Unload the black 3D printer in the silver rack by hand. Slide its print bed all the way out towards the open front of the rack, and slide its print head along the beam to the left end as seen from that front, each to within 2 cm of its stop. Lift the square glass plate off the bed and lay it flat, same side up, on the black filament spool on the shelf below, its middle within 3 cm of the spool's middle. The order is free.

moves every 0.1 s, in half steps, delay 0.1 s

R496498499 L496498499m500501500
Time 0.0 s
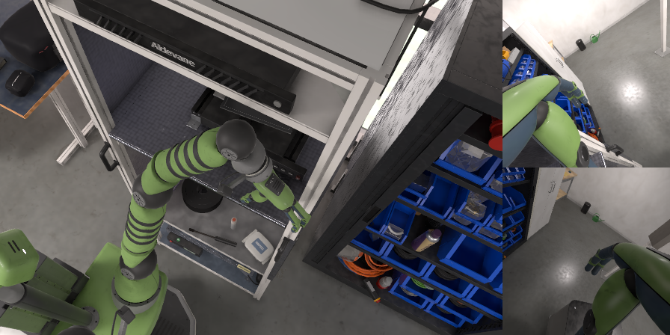C563 R470732250500600500588500453118t515472641i523610644m506610644e394750233 L526732337500600500412500547118t515527641i523390644m506390644e453754359

L493500499504498498500t500495502i500506500m500506500
L487502502511494497500t500489502i500512500m500512500
L479506505519490493500t500489502i500512500m500512500
L472508507528486490500t500491503i500512500m500512500
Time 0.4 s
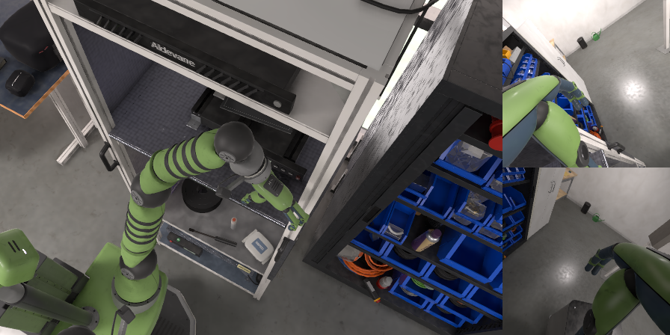C563 R470732250500600500588500453118t515472641i523610644m506610644e394750234 L525733338501600505411499545102t515518643i523401644m506400644e450754360

L467510510535484488500t500490500i500512500m500512500
L465510512538482488500i500512500m500512500
L467508516538482488500i500512500m500512500
L470506522538482488500t500496500i500512500m500512500
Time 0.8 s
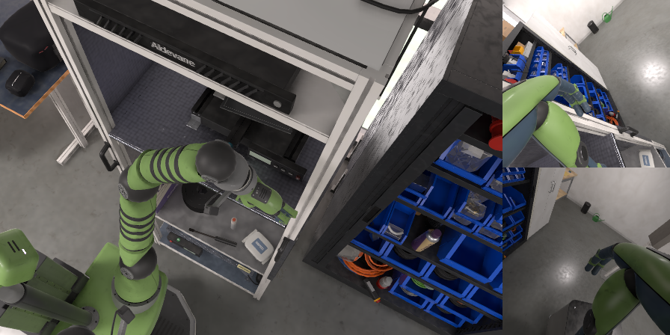C563 R470732250500600500588500453118t515472641i523610644m506610644e394750234 L519735342507595529406496533079t515511646i523417644m506417644e442753364

L476502530539482486500t500493499i500512500m500512500
L480498538539482486500t500491499i500512500m500512500
L486492549539482486500t500493500i500512500m500512500
L490486556538482488500t500491501i500505500m500505500
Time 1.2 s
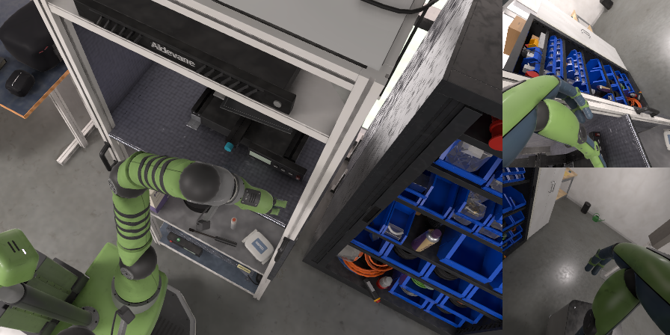C563 R470732250500600500588500453118t515472641i523610644m506610644e394750234 L517735349509587548403497524056t515502645i523431644m506430644e436754367

L497482567538480488500t500488502i500505500m500505500
L500478572538480488500t500488501
L503476578538482488500t500488501
L503474581538482488500t500496501i500504499m500503499
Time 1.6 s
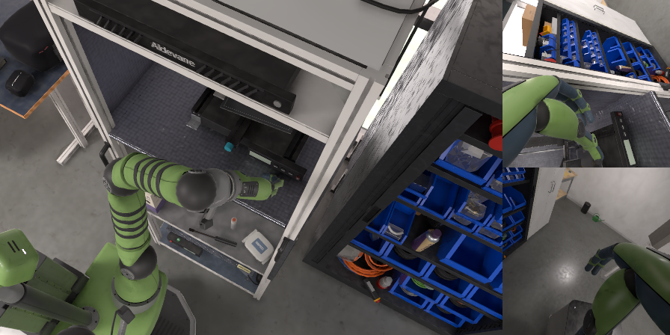C563 R470732250500600500588500453118t515472641i523610644m506610644e394750234 L517730364508572569401501511035t515486646i523436644m506435644e432754368

L504476571533484490500t500485502i499510497m500506498
L503480556528488493500t500498500i500501500m500501500
L502488537518492495500t500490500i499503499m500501500
L500492518t500504498i501494501m500496501
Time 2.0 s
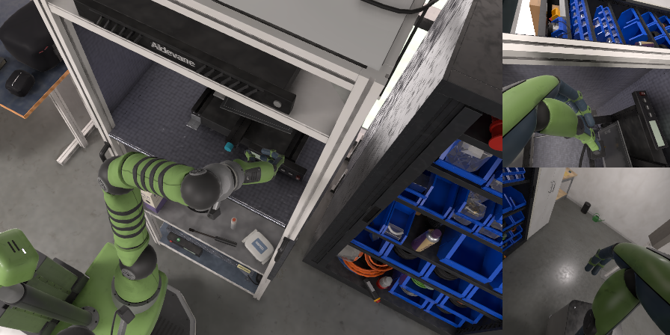C563 R470732250500600500588500453118t515472641i523610644m506610644e394750234 L518727374506561579400504505026t515480647i523440643m506438643e429754368

Lt500503499i500496501
hold
Li500498501
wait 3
L496498496
hold
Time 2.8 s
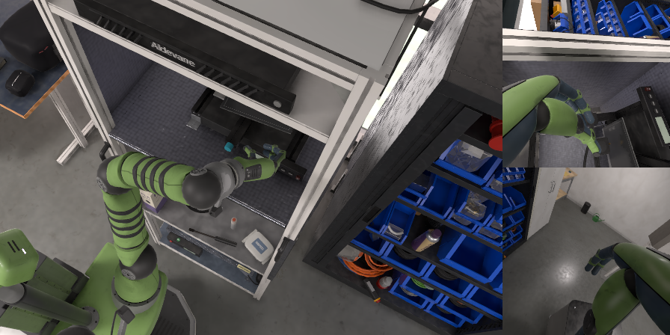C563 R470732250500600500588500453118t515472641i523610644m506610644e394750234 L518726375506560580400505504031t515482647i523436644m506435644e429754369

hold
hold
L497500500501500501500
L507508517506504505500
L519520536511508512500
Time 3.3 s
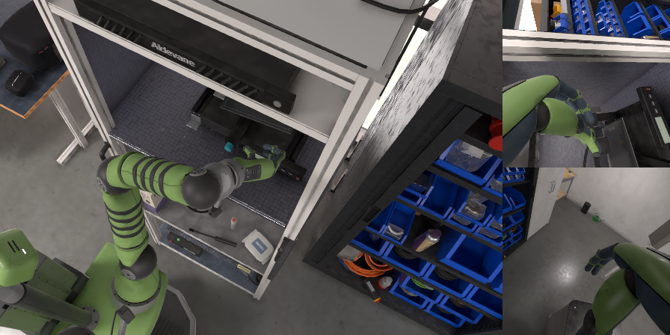C563 R470732250500600500588500453118t515472641i523610644m506610644e394750234 L518727375506559580400504504031t515482647i523436644m506435644e429754369

L535536560517514520500
L544548580521518527500
R499500499 L551556591523522531500
L552558595525524533500
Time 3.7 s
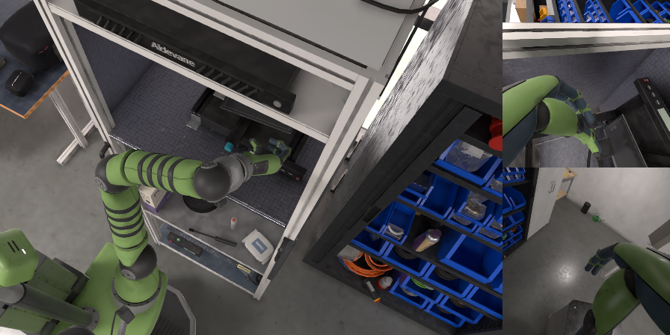C563 R470732250500600500588500453118t515472641i523610644m506610644e394750234 L524732386505552585401491512031t515482647i523436644m506435644e427755371

L554560596525524533500
L554560596526524534500
L552560598526524534500
L552558598526524534500
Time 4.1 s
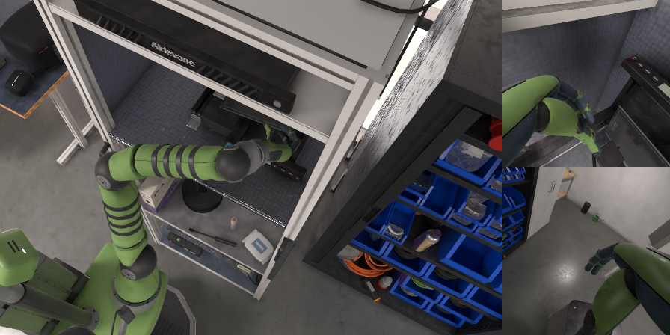C563 R470732250500600500588500453118t515472641i523610644m506610644e394750233 L536744405509538592409466523031t515482647i523436644m506435644e427756373

L554558599525522533500
L557554602523522531500
L561546606518518524500
L559534609514512518500
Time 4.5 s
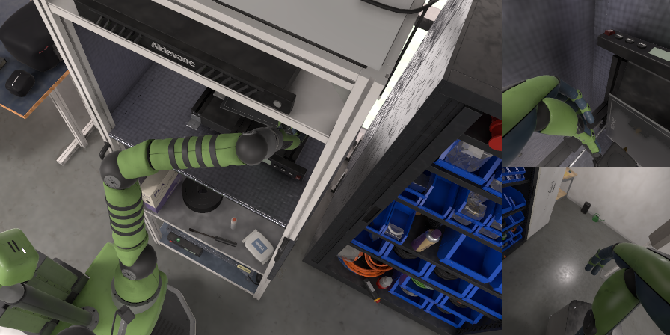C563 R470732250500600500588500453118t515472641i523610644m506610644e394750233 L545752421514529595419448527031t515482647i523436644m506435644e432756373

L531520603508508512500
L496508595505506510500
L451500579503504508500
L418496569502504510500t500502500e448510529
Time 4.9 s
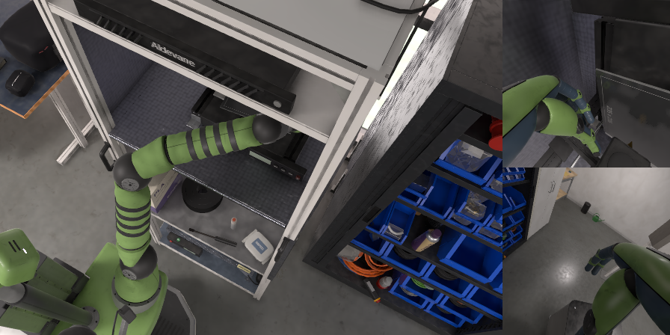C563 R470732250500600500588500453118t515472641i523610644m506610644e394750233 L550756438516525595425440529030t515481647i523436644m506435644e437756373

L399496563502502513500
L393496560502502513500t500504500
L391498559502502513500
L394498556501502511500t501505500
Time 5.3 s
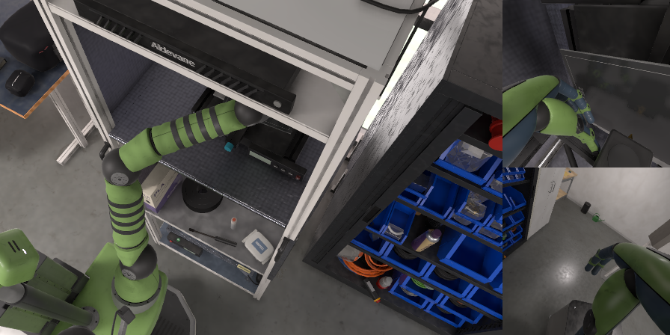C563 R470732250500600500588500453118t515472641i523610644m506610644e394750234 L533756450516525596431433529030t514481647i523436644m506435644e425758378

L405496549501502511500
L423498538500502508500t501505499
L452498524t501505499
L475498510
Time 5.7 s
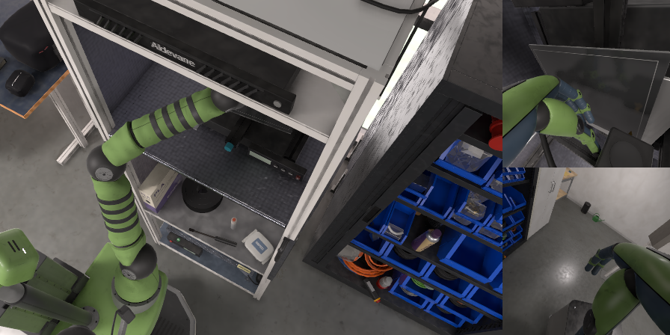C563 R470732250500600500588500453118t515472641i523610644m506610644e394750234 L520756457517525595435430530032t515482647i523436644m506435644e417760380

hold
hold
hold
hold
L487492475502500507500
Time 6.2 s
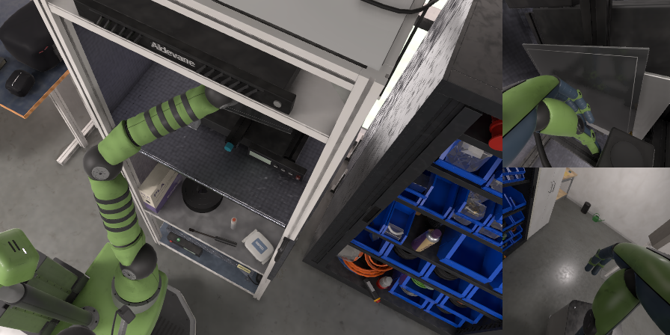C563 R470732250500600500588500453118t515472641i523610644m506610644e394750234 L518756458516525595436430530033t515483647i523436644m506435644e416760380

L477488450502502513500
L465484416504504522500
L461482390502508528500t499500500
L464490375500512533500t499499500
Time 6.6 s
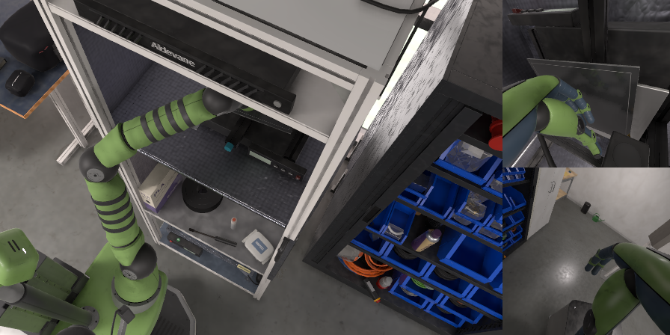C563 R470732250500600500588500453118t515472641i523610644m506610644e394750234 L513753444516526595446421530034t515484646i523436644m506435644e413760378

L475498365498518536500
L482508364495520536500t500499500e498498496
L491514363492524536500t500499500
L495522373492524536500
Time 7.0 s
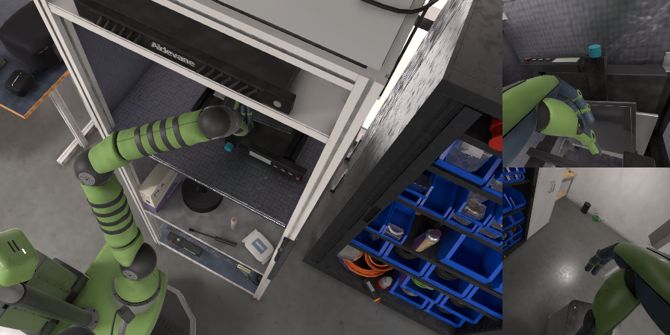C563 R470732250500600500588500453118t515472641i523610644m506610644e394750234 L511755421522532592468413538033t515483647i523436644m506435644e412759377

L499530387494526540500
L507542417498524541500
L516554452501522544500
L523562489504520541500
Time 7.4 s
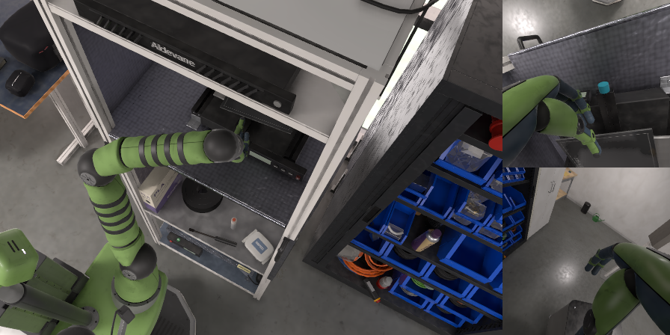C563 R470732250500600500588500453118t515472641i523610644m506610644e394750234 L512763408526538588495409541033t515483647i523436644m506435644e415758376

L527564518506516538500
L525548538504512525500
L521530546502506515500
L513512533
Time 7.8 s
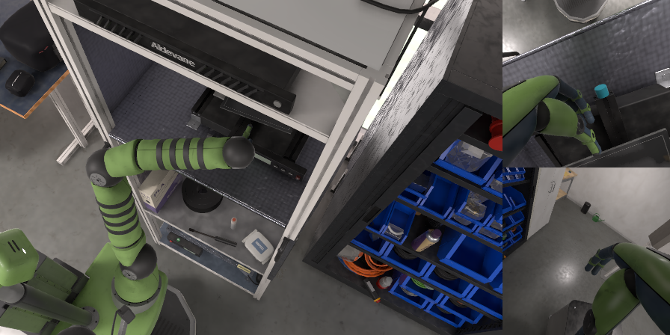C563 R470732250500600500588500453118t515472641i523610644m506610644e394750233 L517772414526540588512408539033t515483647i523436644m506435644e421757375

hold
L499498504
hold
hold
hold
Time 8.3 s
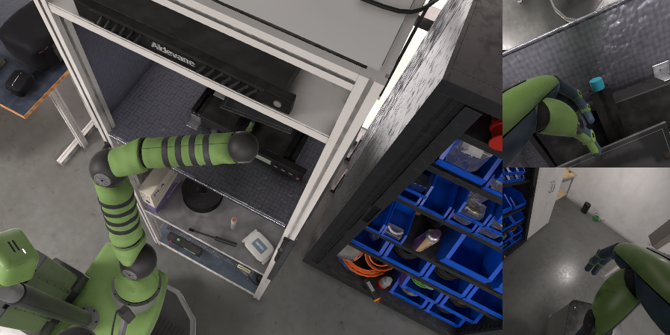C563 R470732250500600500588500453118t515472641i523610644m506610644e394750234 L518772416526540588512409539033t515483647i523436644m506435644e422757375

L519498539t500495500i500505500m500505500
L538496577500500497500
L548498596t500495500i500506500m500505500
L543496587t500495500i500506500m500505500
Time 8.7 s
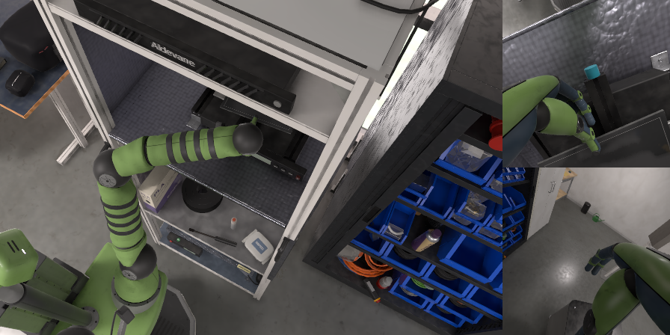C563 R470732250500600500588500453118t515472641i523610644m506610644e394750233 L524772428526541587511409539022t515478647i523441644m506441644e427756374

L527496556t500495500i500506500m500505500
L511496526t500495500i500506500m500505500
Lt500495500i500506500m500505500
Lt500496499i500501499m500505500
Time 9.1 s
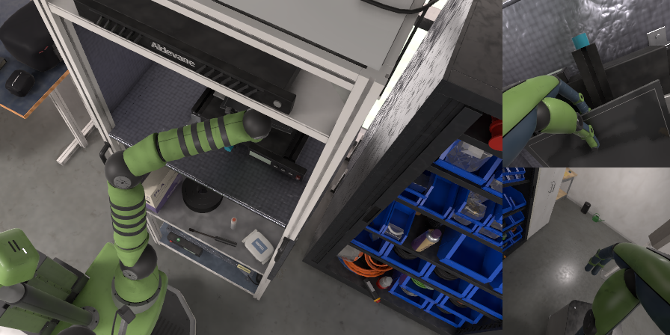C563 R470732250500600500588500453118t515472641i523610644m506610644e394750233 L527772433527541587511409539011t515472647i523447645m506446644e432756373

Lt500496500i500500499m500500499
Lt500499500i499505498m500501499
L496496499t500493500i499509497m500504498
Lt501486499i498513495m500507497
Lt501481499i497515494m500508497
hold
Lt502481499i497515494m499508497
Lm499509496
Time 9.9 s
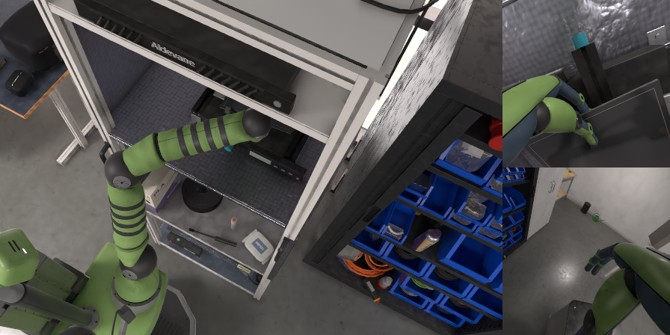C563 R470732250500600500588500453118t515472641i523610644m506610644e394750233 L527772433527540588511408539007t515469647i524447645m506446644e432756373

hold
Lt502482498
L494496495
L488496481
L478496464m500508496
L467496444
L459496429
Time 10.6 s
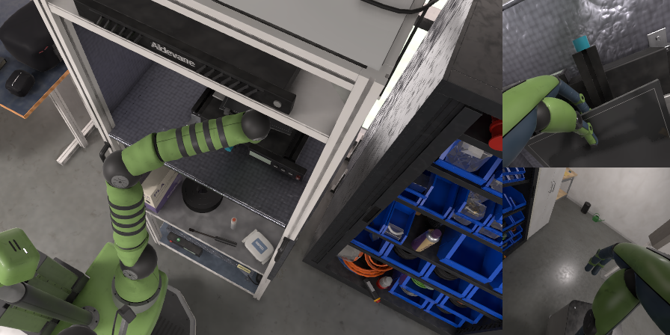C563 R470732250500600500588500453118t515472641i523610644m506610644e394750233 L525772430527540588511408539007t515469646i524448645m506447644e429756374

L453496421
L451498416
L453498421
L456496426
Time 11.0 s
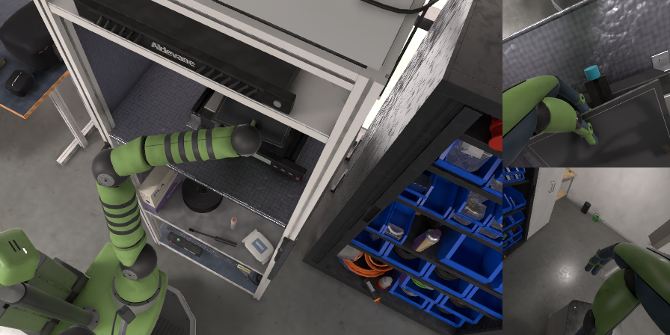C563 R470732250500600500588500453118t515472641i523610644m506610644e394750233 L518772417527540588511408538007t515469646i524448645m506447644e421757375

L464496441t503481499
L472498456
L483498474
Li496515493
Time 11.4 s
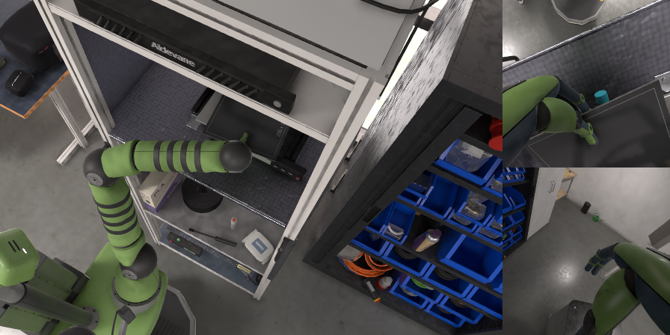C563 R470732250500600500588500453118t515472641i523610644m506610644e394750233 L513772408527540588511408538007t515469647i524448645m506447644e417758376

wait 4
L494498498i498515494
hold
Lt503481498m500508496
hold
hold
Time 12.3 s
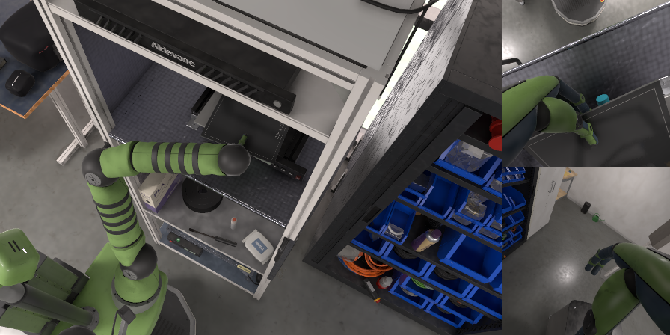C563 R470732250500600500588500453118t515472641i523610644m506610644e394750233 L513772407527540588511408539007t515470646i524448645m506447644e417758376

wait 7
Li496515493
Lt503481498
hold
Lt504481499
Lt503482499i497514494
L496502499t502491500i499507497m500504498
L496510499t500500499i501500500m500499500
L496514499t500501500i500499500
Lt500501500i500498500m500498500
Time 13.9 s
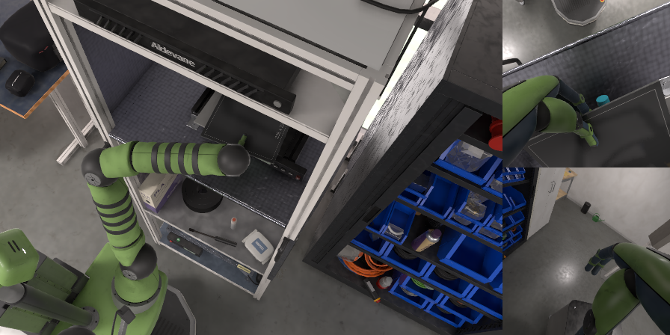C563 R470732250500600500588500453118t515472641i523610644m506610644e394750233 L512773407527540588511408538013t514475646i524448645m506446644e416758376

Lt501500500i499497500m500497500
Lt501499500i500496500m500496500
Lt502499500i500496500
hold
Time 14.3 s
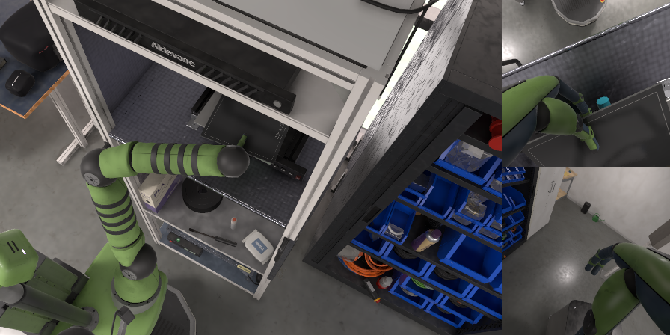C563 R470732250500600500588500453118t515472641i523610644m506610644e394750233 L512773407527540588511408539019t514477646i523444645m506442644e416758376

L499504499
L494504486t501497500
L488504471t501496500
L485502454t501495500
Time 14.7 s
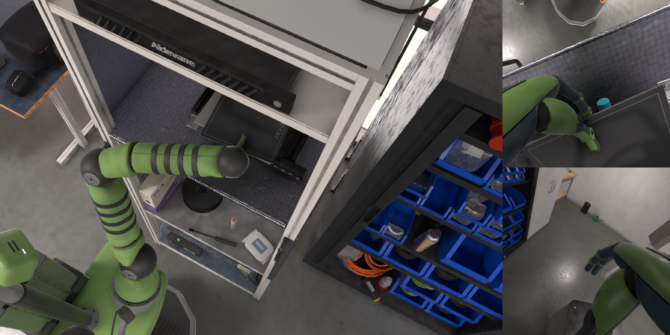C563 R470732250500600500588500453118t515472641i523610644m506610644e394750234 L511773404527540588511408539022t515479647i523442645m506442644e416758376

L484502446t501494500
L486502447t501493500
L488502457
L490502472t501493500
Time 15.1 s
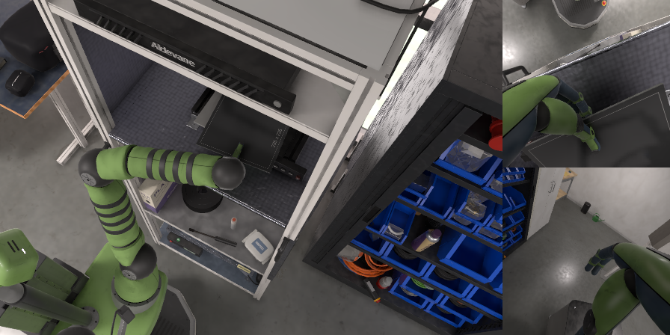C563 R470732250500600500588500453118t515472641i523610644m506610644e394750234 L509773397527540588511408539021t515478647i523442645m506442644e415758376

Lt501492500
Lt500492500
Lt500492500
L500504497
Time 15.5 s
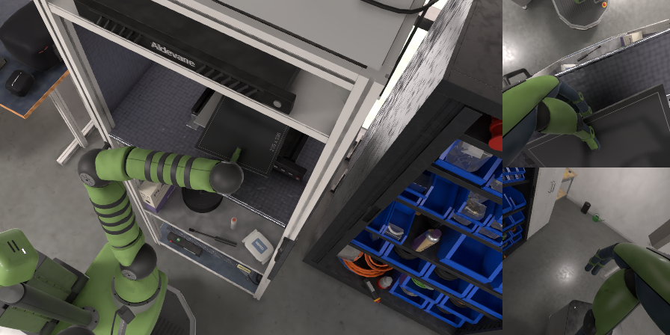C563 R470732250500600500588500453118t515472641i523610644m506610644e394750234 L508773395527540588511408539020t515477647i523442645m506442644e414758375

Li500498500m500499500
L500498497t500499500i500493500m500494500
L500490497t501500500i500494499
L499488499504502498500t500501500m500496500
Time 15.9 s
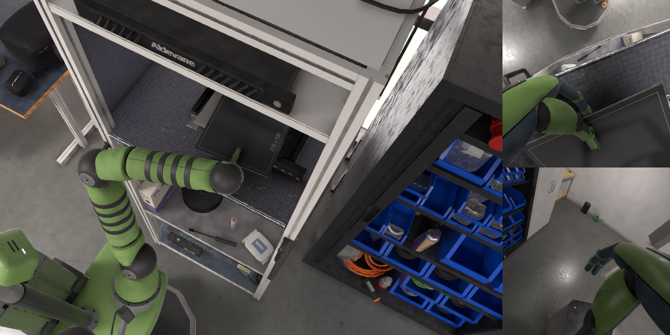C563 R470732250500600500588500453118t515472641i523610644m506610644e394750234 L508773395527540588511408539026t515477647i523437644m506437644e415758375

L496492502511504497500t500501500
L492496506522506493500t500503500
L491500508531508490500t500504500i500501500
L491502510535510488500
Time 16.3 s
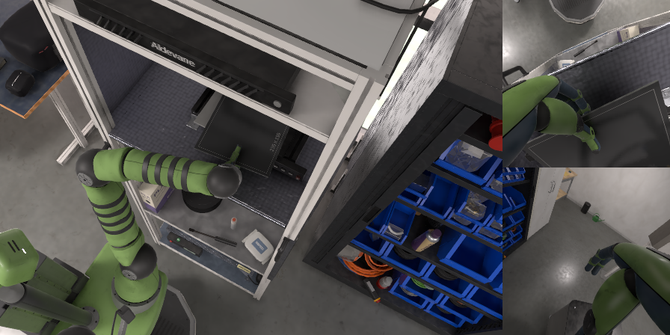C563 R470732250500600500588500453118t515472641i523610644m506610644e394750234 L508772396531530590509405528028t515480647i523436644m506436644e411759376

L489504512536510487500
L489502512532510488500
L489502509528508490500
L493500505519506493500
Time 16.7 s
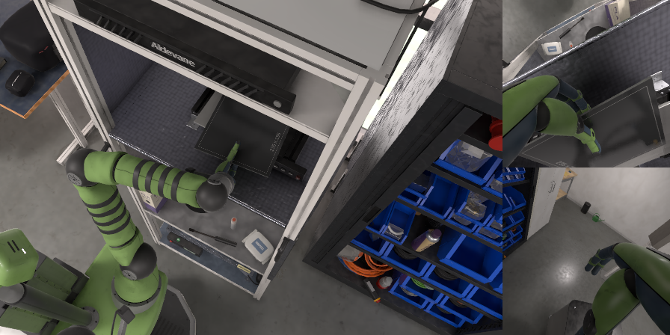C563 R470732250500600500588500453118t515472641i523610644m506610644e394750234 L507771399538508592502400507030t515481647i523437644m506436644e404761377

L496500502
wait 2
Lt500499500i500501500m500501500
Lt500495500i500505500m500506500
hold
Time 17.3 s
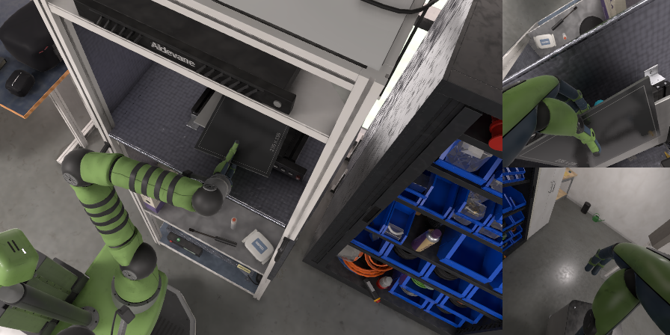C563 R470732250500600500588500453118t515472641i523610644m506610644e394750234 L507771399539505592501400504027t515480647i523439644m506438644e403762377

Lt500495500i500505500m500506500
Lt500495500i500505500m500506500
Lt500495500i500505500m500506500
Lt500495500i500505500m500506500
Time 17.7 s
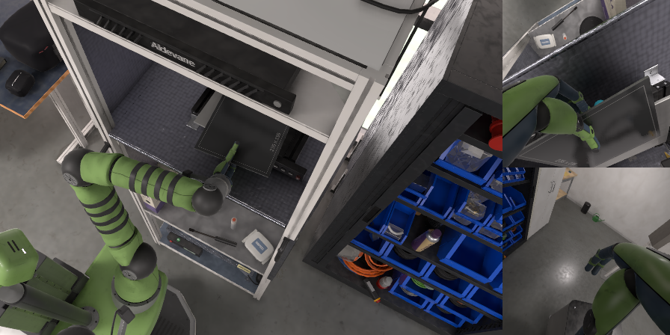C563 R470732250500600500588500453118t515472641i523610644m506610644e394750234 L507771399538505592501400504013t515474647i523445644m506446644e403762377

Lt500501500i500505500m500503499
Lt499500500i500501500
Lt500495500i499503498m499503498
Lt500489500i498505497m499504498
Lt501486500i498507497m499505498
hold
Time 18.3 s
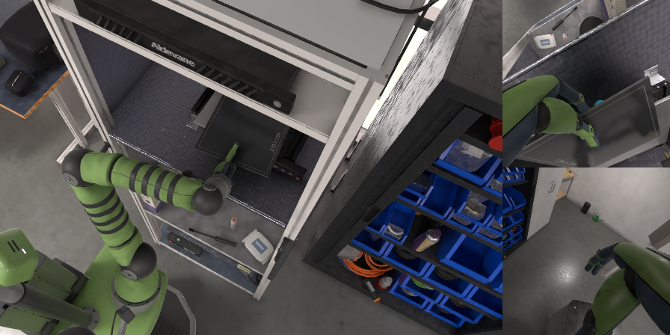C563 R470732250500600500588500453118t515472641i523610644m506610644e394750234 L507771399538505592502400505009t515472647i523448643m506447644e403762377

Lt501490499i499507497m500506497
hold
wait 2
L498486493505500497500
L492472488512500495500
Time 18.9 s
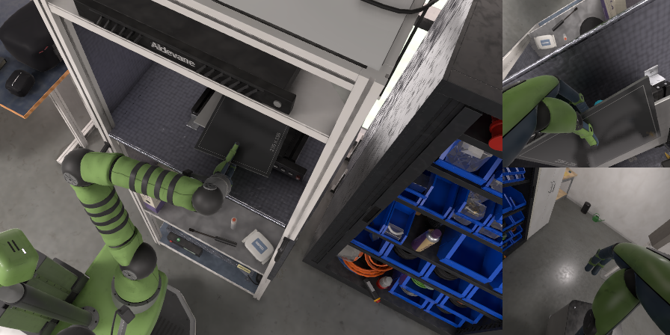C563 R470732250500600500588500453118t515472641i523610644m506610644e394750234 L507771399538505592502400505008t515470647i523447643m506447644e403762377

L479460473517506493500
L459456456517514493500
L435466437511524494500e444536527
L418478424507532495500
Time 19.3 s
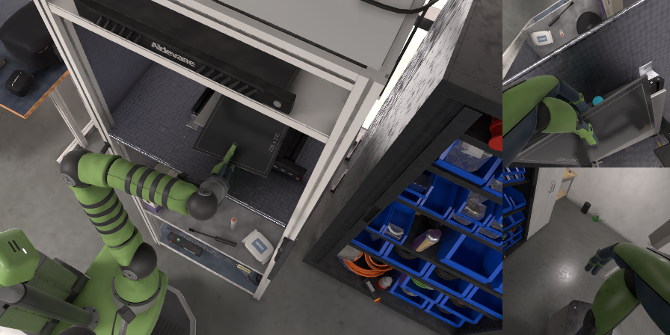C563 R470732250500600500588500453118t515472641i523610644m506610644e394750234 L502764393545497589499400497010t515470647i523446644m506446644e398764378

L407490415505538497500
L408494408504540498500
L419496396503540497500
L434498385501538499500e455528503
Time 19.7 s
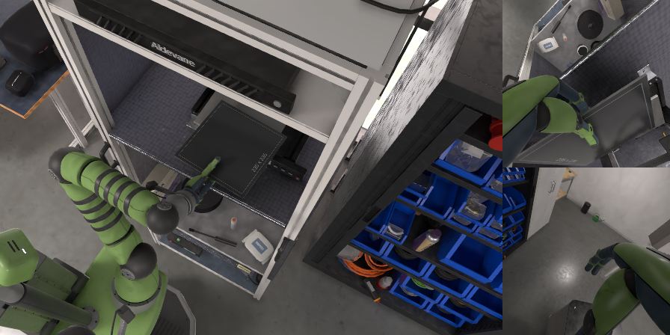C563 R470732250500600500588500453118t515472641i523610644m506610644e394750234 L489763379562495579497400496010t515470647i523446644m506446644e387774385

L453498375501536499500e472506486
L473498368503532500500e495488479
L491498366501528499500
L506498364501524499500
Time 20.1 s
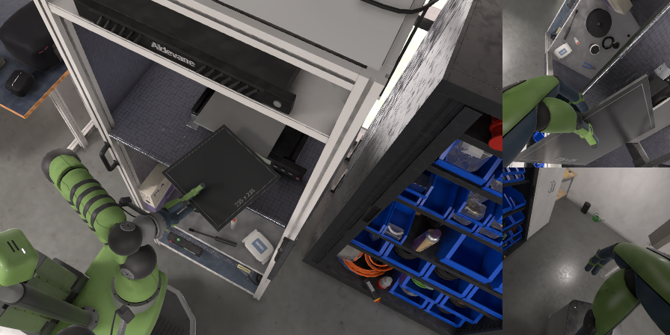C563 R469732250500600500588500453118t515472641i523610644m506610644e394750234 L482763358576495564496400497010t515470647i523446644m506446644e385773383

L519498364501522499500
L525500364501520499500
L530500364501518499500
L533500366501518499500
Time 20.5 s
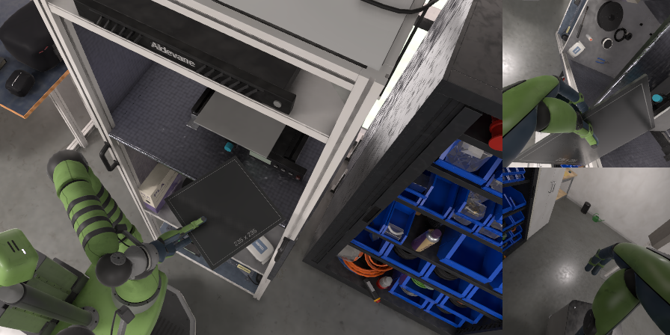C563 R470732250500600500588500453118t515472641i523610644m506610644e394750234 L485763334584495554496400497010t515470647i523446644m506446644e396764376

L532500373501518499500
L529500384501516499500
L523498405500514497500e568466456
L517498430500510497500
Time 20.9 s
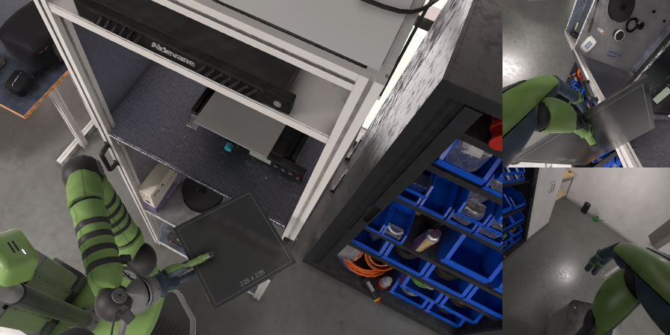C563 R470732250500600500588500453118t515472641i523610644m506610644e394750234 L491764313588495546496400497010t515470647i523446644m506446644e410756368

L510498458
hold
hold
hold
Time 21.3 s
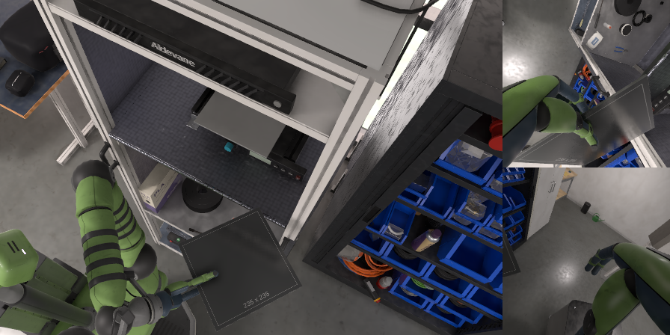C563 R470732250500600500588500453118t515472641i523610644m506610644e394750233 L493764306590496544496400498010t515470647i523446644m506446644e414754365

hold
R497502500 L499500499
R497508500e500510500 L499506499e497510500
R497518500e501520501 L497516500e497522500
